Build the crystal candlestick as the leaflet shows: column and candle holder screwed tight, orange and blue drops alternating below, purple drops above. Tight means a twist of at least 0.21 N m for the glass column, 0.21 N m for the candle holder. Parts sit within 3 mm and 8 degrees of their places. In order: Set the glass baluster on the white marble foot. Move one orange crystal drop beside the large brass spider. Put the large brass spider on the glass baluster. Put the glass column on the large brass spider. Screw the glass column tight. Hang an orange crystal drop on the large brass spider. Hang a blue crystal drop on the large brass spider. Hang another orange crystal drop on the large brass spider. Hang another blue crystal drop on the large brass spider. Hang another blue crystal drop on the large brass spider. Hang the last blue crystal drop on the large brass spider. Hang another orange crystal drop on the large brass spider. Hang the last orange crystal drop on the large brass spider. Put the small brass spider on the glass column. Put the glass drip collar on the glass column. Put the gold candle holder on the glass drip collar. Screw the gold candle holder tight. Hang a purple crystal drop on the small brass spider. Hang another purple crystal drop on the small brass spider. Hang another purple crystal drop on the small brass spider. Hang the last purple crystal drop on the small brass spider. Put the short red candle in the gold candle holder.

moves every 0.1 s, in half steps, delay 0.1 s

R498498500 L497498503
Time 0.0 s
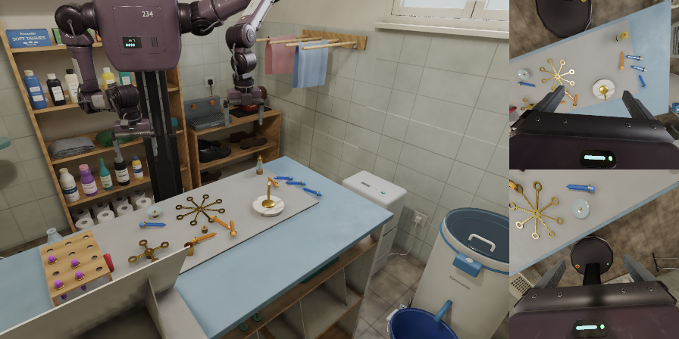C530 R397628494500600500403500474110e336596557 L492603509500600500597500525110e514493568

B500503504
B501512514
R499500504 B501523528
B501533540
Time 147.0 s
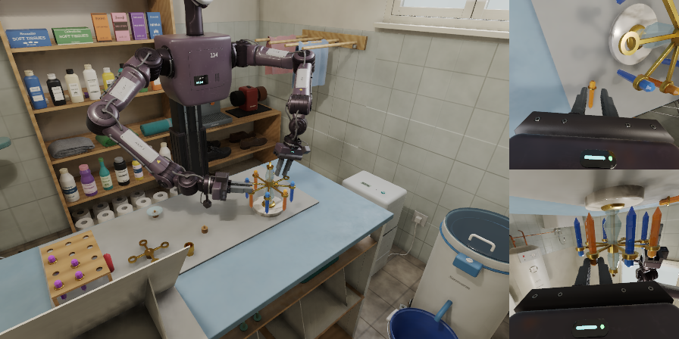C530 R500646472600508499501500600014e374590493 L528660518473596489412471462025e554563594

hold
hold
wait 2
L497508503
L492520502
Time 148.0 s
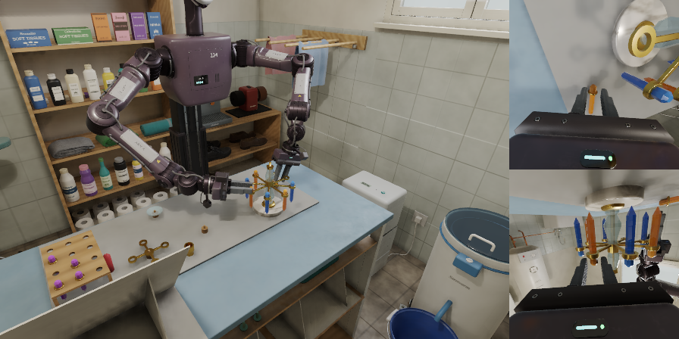C530 R500646472600508499501500600025e374590493 L526668518473596490412471462025e552567592

L494516499
L497510503
hold
hold
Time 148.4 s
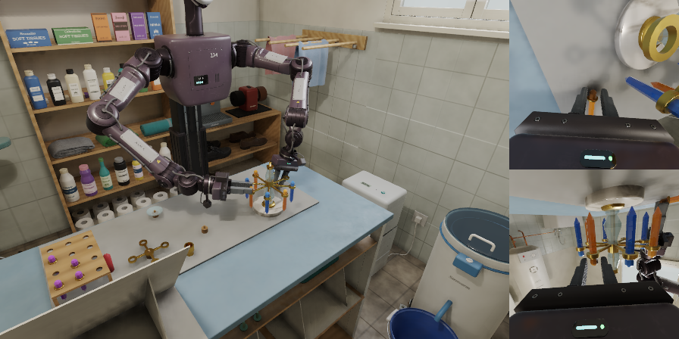C530 R500646472600508499501500600025e374590493 L525673517473596490412471462025e551570590

L500498502498500500482
hold
hold
hold
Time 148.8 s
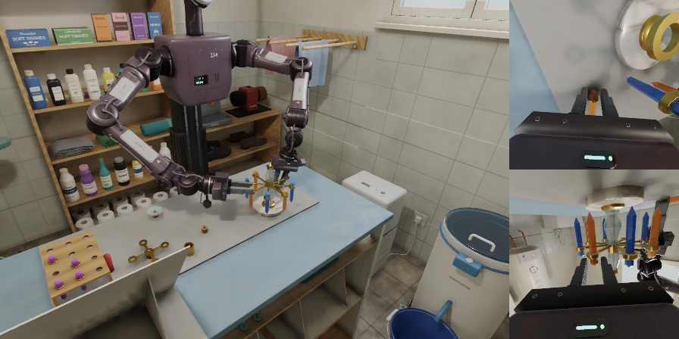C530 R500646472600508499501500600025e374590493 L525673517473596489412471462025e551570591

hold
hold
L500496502
L503486503
L505476505
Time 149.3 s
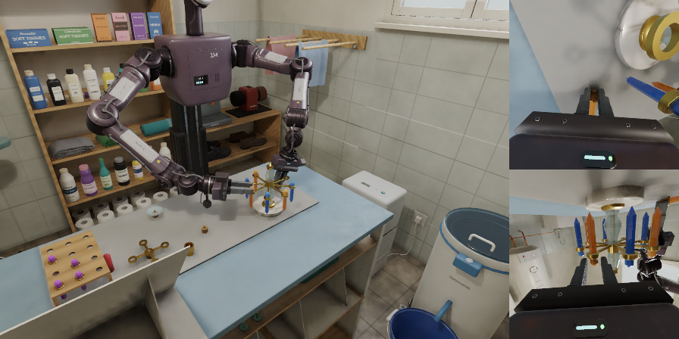C530 R500646472600508499501500600025e374590493 L525673517473596489412471462014e551570591

L505470505
L505468505
L505474503
L501484504
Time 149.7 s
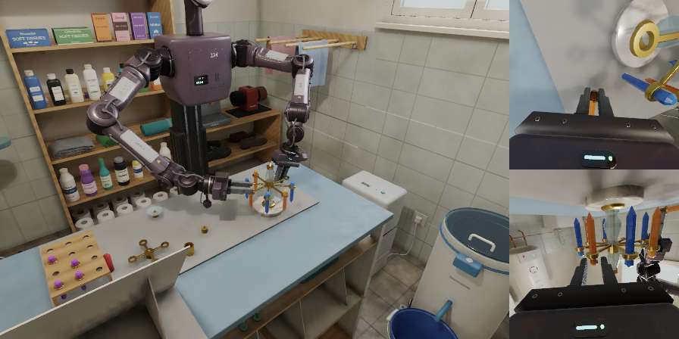C530 R500646472600508499501500600025e374590493 L526667518473596489412471462014e552567593

hold
hold
L500498502
hold
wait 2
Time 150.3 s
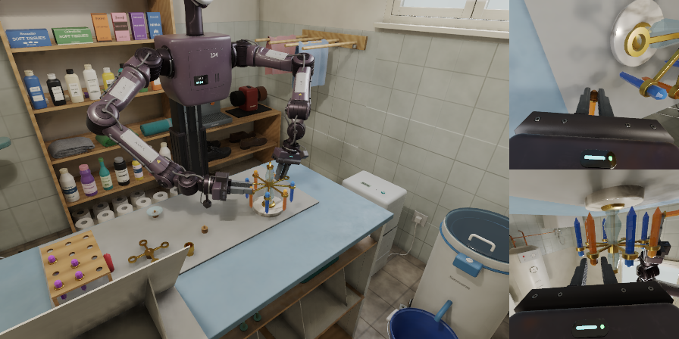C530 R500646472600508499501500600025e374590493 L527665518473596489412471462014e553566593

hold
L498500500
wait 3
R490490502 L500492500494502499500
R478480503498500502500 L501482496488504501500
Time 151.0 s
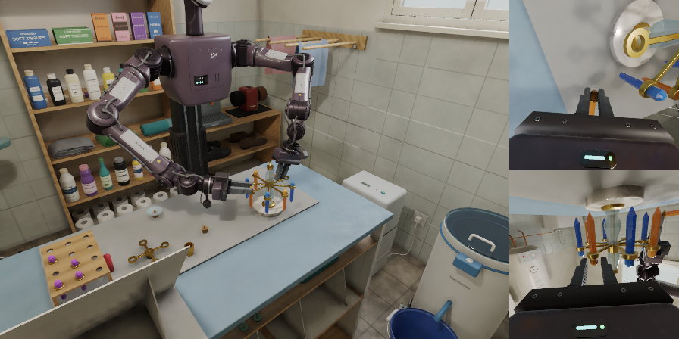C530 R500646472600508499501500600025e374590493 L526665518473596489412471462014e553566593

R465468498500500508500 L504472489476508501500
R454460486502500518523 L504462483466512502500
R442470468501500533500 L505448478455514502500
R428490453502500547500 L504438474447516500500
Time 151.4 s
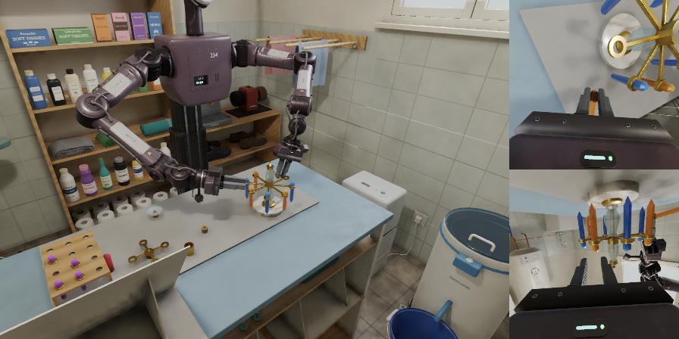C530 R493640470599515499502500600025e366582493 L527660515471592474410464474014e556565601

R416508439504500552500 L504436474442516497500
R410520430504502554500 L506434472441514495500e510504572
R408524427502502555500e497460497 L506434470442512490500e505506560
R404524427502502555500 L501434469442510489500e501516551
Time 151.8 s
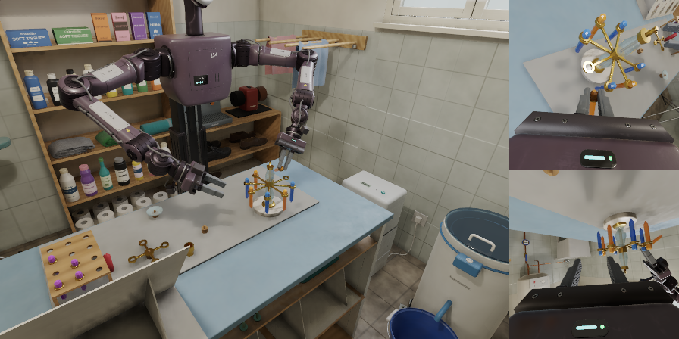C530 R474641457586550499503497600048e356569495 L528646508468575442408461501014e560565618

R405522431503502557500 L504432470442508487500e499518541
R407522435503504557500 L510430473442506487500
R406522431502504555500 L511432477443504484500
R402524430502504555500 L510440479445500484500
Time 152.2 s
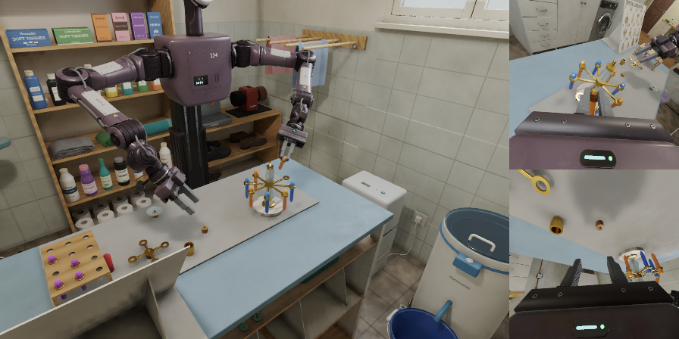C530 R453646442558581499507497600048e360563492 L529631501469546417406475522014e561568628

R404524429500504555500 L506464482453498484500
R409524432500504555500 L503488485462498488500
R426528447501502549500 L502504489474498492500
R446532463499502539500 L501510496482498494500
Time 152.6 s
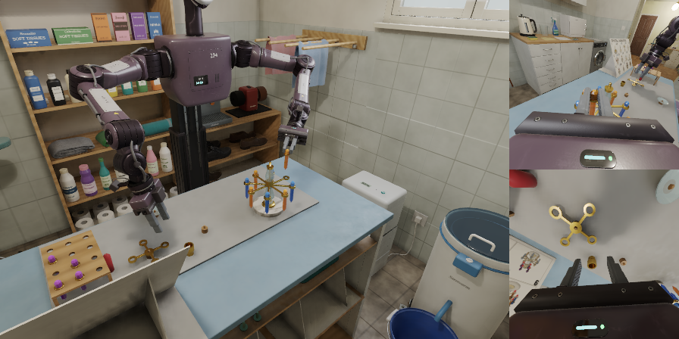C530 R431652426521598500511498599048e375560486 L531623496473517405404495527014e559575629

R467530479498502527500 L500508502
R481524490497500515500 L499506504
R492514500497500507500
R497508503 L497500503
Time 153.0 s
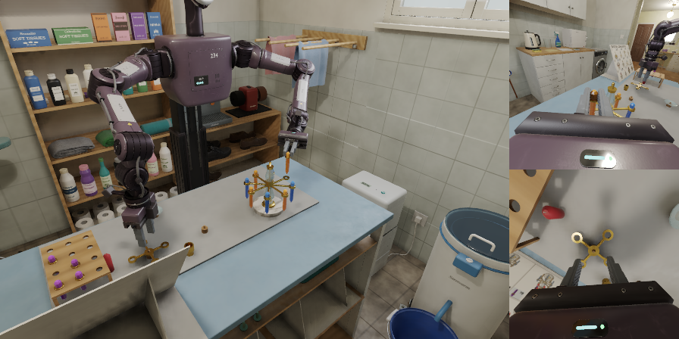C530 R422658420501600500512500599048e388562483 L531625495474511404403500526014e559578628

hold
hold
hold
R501498504
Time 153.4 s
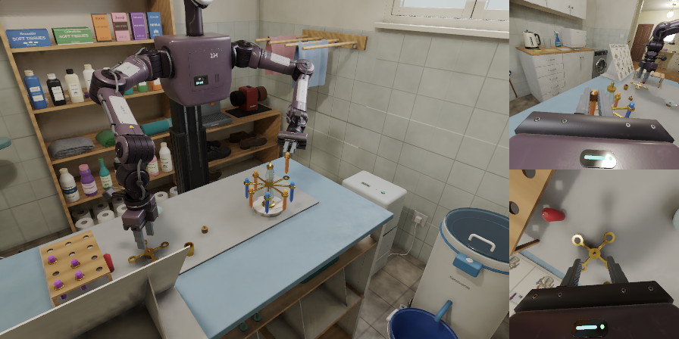C530 R422660420500600499513501599048e389562483 L531625495474511404404500526014e559579628

hold
L501504504496500501500
L501510504494500499500
L499520504
L499528506498500500500
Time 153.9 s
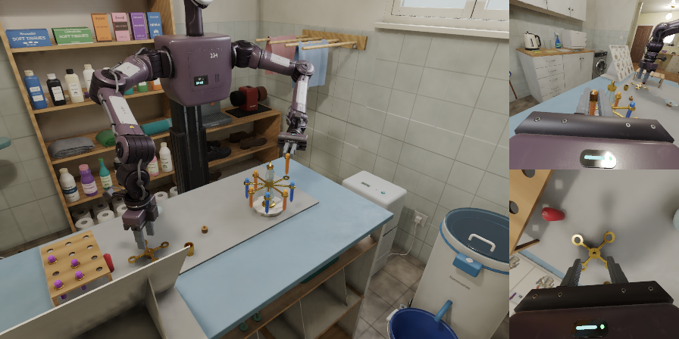C530 R422660420500600499513501599048e389563483 L531626495474509404404500526014e558580627

L499536506
R499498504 L501542504
L500552502e490526474
L500556502e487530470
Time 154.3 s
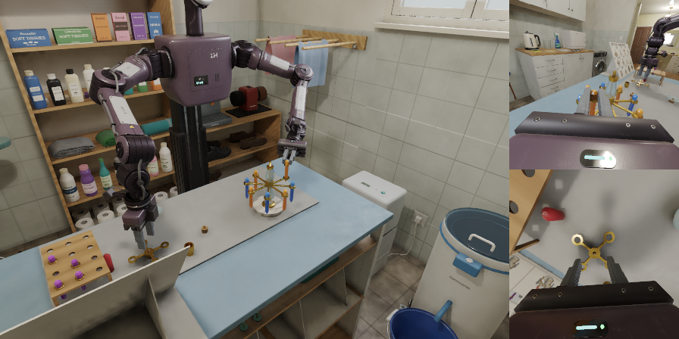C530 R422660420500600499513501599048e389563483 L531634496474508404404500526014e557584625

L500546502e488528476
L500530502
L498516502
L498508502500498500514
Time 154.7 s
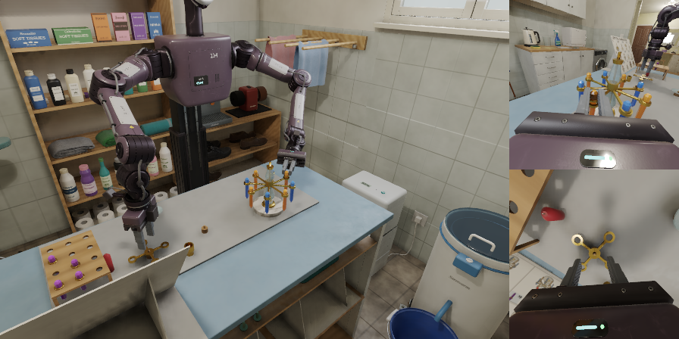C530 R422660420500600499513501599048e389563483 L531645496474508404404500527014e555589621

L498502502500500500511
hold
hold
hold
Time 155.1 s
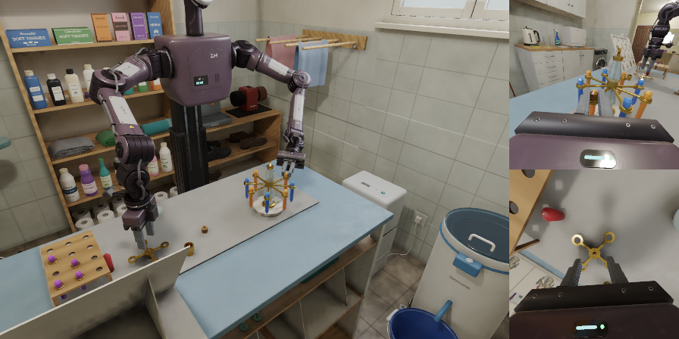C530 R422660420500600499513501599048e389563483 L531646496474508404404500527014e554590621

hold
hold
hold
hold
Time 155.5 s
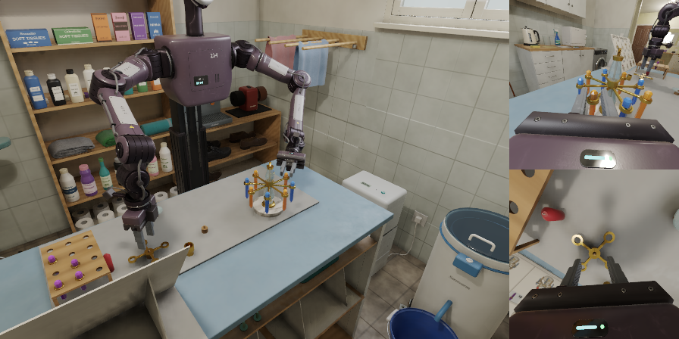C530 R422660420500600499513501599048e389563483 L531646496474508404404500527025e554590621

hold
R499508504
R499520504
R499536506502500502500
R499544506
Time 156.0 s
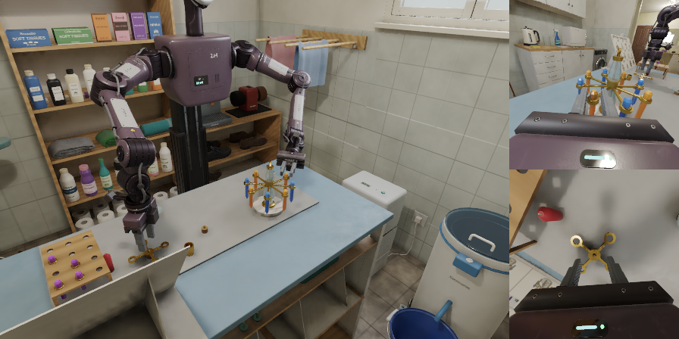C530 R422663420500600500513501599048e390564483 L531646496474508404404500526025e554590621

R501538506
R499524504
R499512504
R499504504
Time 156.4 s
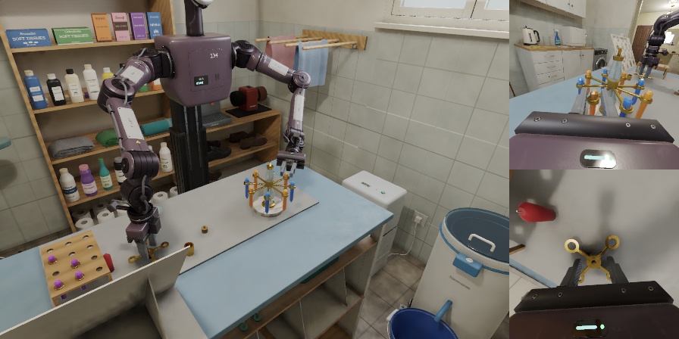C530 R422671421499600500513500599048e394569483 L531646496474508404404500526025e554590621

hold
hold
R499498504500500500470
hold
hold
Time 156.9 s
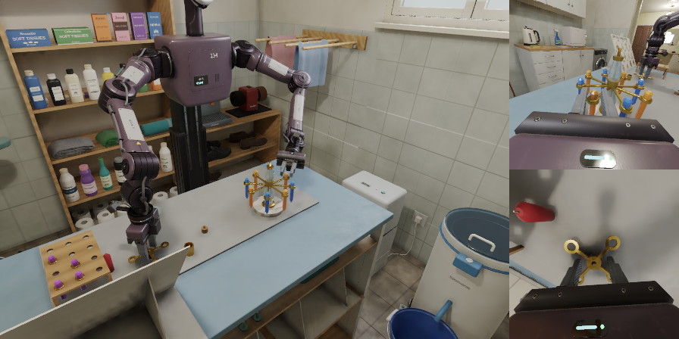C530 R422672421499600500513500599048e395569483 L531646496474508404404500526025e554590621

hold
hold
hold
R501496504
R501486504
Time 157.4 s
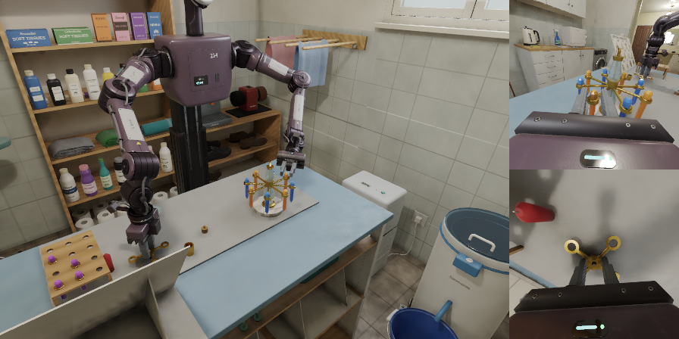C530 R422672421499600500513500599027e395570483 L531646496474508404404500526025e554590621

R503476505
R501472504
R500472502 L501498504
R498476502
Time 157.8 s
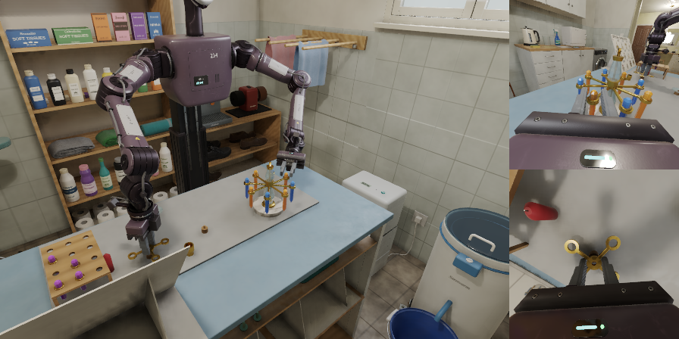C530 R422667420499600500513500599027e393567483 L531646496474508404404500527025e554590621

R499484506
hold
hold
hold
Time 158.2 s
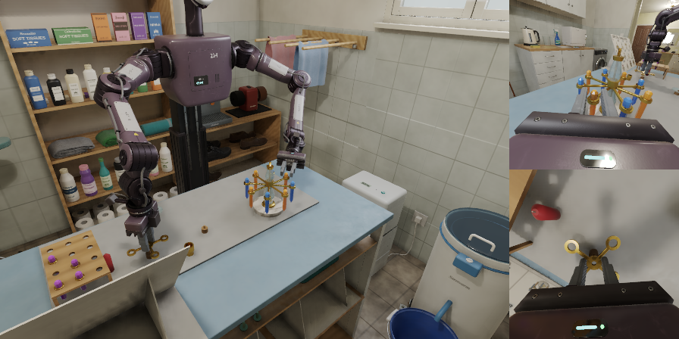C530 R422665421499600500513500599027e392566483 L531646496474508404404500526025e554590621

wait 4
R508494517501498496500 L503490512
R519490531503496493500 L507482523
R535482554506492488500e473482500 L514472544
R551476579511486483500 L521468565500508500500
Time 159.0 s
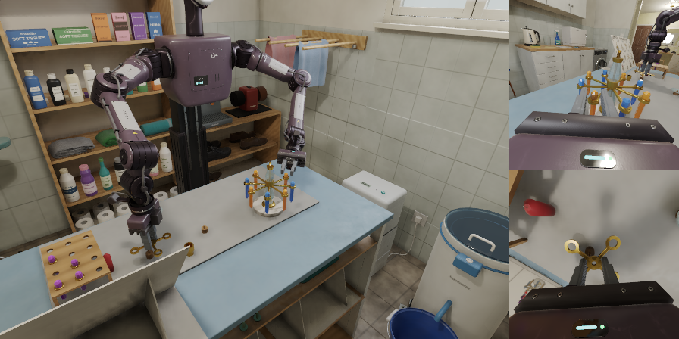C530 R425664423502600501511498599027e389565483 L532644498474508404404500526025e555589623

R564468594512482479500 L537476584503524497500
R574464602513480477500 L552490593509538496500
R579462603515480474500 L554494584509540496500
R580464601514480472500 L546494569507536496500
